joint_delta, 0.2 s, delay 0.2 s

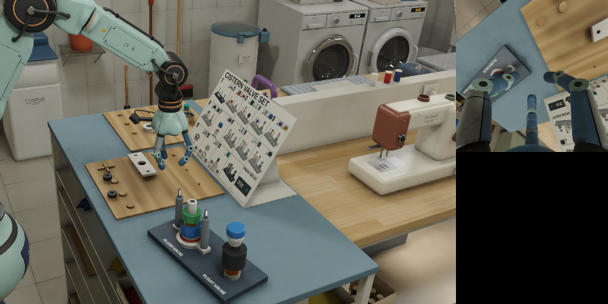R joints 3 16 103 0 55 -39, 465 -25 183, 0 -1 -100, 80 59 -1, 46, tips 0 -32 147, 27 15 147, -27 15 147. Torso joints 300. Base. Camera 73 -1218 902, 37 79 -48, 92 -39 6

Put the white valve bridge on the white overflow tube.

R399517498494486703517t500491500i508505500m492505500 B500500500
